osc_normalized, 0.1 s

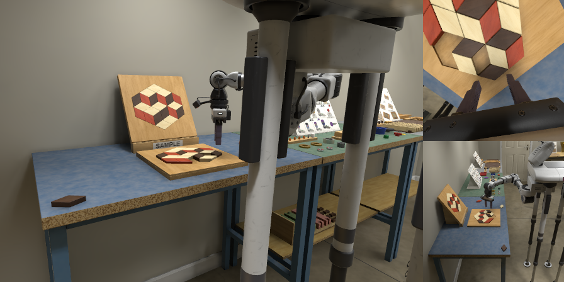R 616 -99 78, 0 0 -100, 87 -50 0, 52. Base. Camera -232 492 300, 81 -54 -21, -55 -84 2

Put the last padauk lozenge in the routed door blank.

[0.069, -0.130, 0.000, 0.000, 0.000, 0.000, 0.05, 0.000, 0.000, 0.000]
